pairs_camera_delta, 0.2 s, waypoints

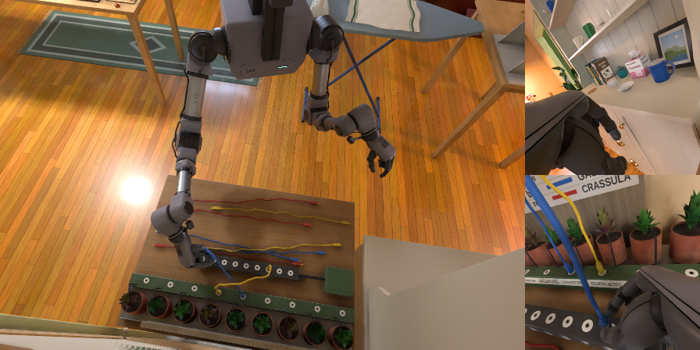R -183 297 1083, 71 30 64, -15 95 -28, 0, tips 15 36 124, 21 56 125, 5 45 63, -12 43 56, -28 40 51. L 430 -12 1143, 9 72 68, -75 -41 53, 10, tips 15 -28 124, 22 -64 125, 5 -43 74, -11 -40 66, -27 -38 59. Base. Camera 1158, 3 -48 -87

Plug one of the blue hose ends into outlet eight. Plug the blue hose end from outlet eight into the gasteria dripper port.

R: position x=-1 y=+2 z=+6 rotation rx=-0.1 ry=+0.0 rz=+0.1 thumb thumb_x=+5 thumb_y=+21 thumb_z=-8 index index_x=-2 index_y=-20 index_z=-9 middle middle_x=+0 middle_y=+0 middle_z=+0 ring ring_x=+0 ring_y=+0 ring_z=+0 little little_x=+0 little_y=+0 little_z=+0 | L: position x=+0 y=+0 z=+0 grip=+1 thumb thumb_x=+0 thumb_y=+0 thumb_z=+0 index index_x=+0 index_y=+0 index_z=+0 middle middle_x=+0 middle_y=+0 middle_z=+0 ring ring_x=+0 ring_y=+0 ring_z=+0 little little_x=+0 little_y=+0 little_z=+0
